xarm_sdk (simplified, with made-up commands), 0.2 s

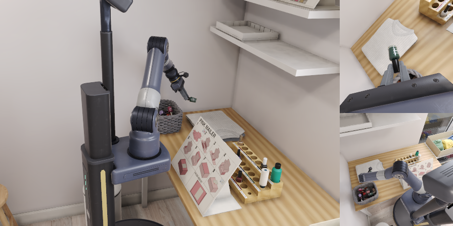R 484 361 229, 48 -25 -84, -60 -80 -11, 18. Base. Camera -482 -1271 1034, 42 80 -44, 89 -45 4
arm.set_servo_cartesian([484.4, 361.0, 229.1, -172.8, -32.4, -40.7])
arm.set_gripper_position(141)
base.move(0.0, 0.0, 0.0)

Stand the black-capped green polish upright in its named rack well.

arm.set_servo_cartesian([515.0, 334.5, 247.2, -165.5, -35.5, -50.9])
arm.set_gripper_position(90)
base.move(0.1, 0.0, 0.0)
